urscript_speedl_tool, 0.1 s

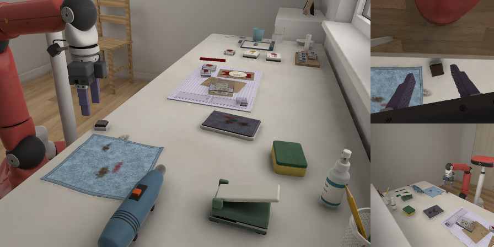R -232 322 691, 0 100 1, 5 0 100, 65. Camera 1134, 2 47 88, 100 -3 0

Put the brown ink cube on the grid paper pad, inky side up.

speedl(in_tool([-0.051, 0.015, 0.091, 0.00, 0.00, 0.09]), a=5)
rq_move(130)
